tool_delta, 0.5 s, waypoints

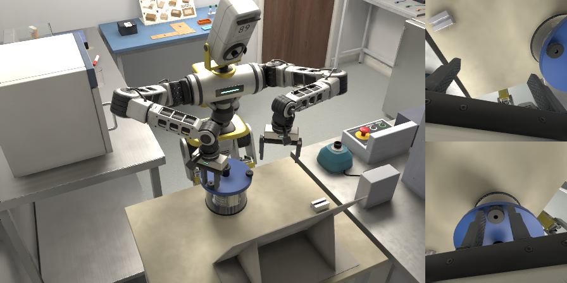R -33 910 995, 0 100 0, -87 0 49, 36. L 207 872 1078, 0 100 0, -98 0 18, 110. Base. Camera 1061, -2 59 80, 100 3 0

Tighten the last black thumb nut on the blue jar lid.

R500500501500500364500 L500500501 B500500500
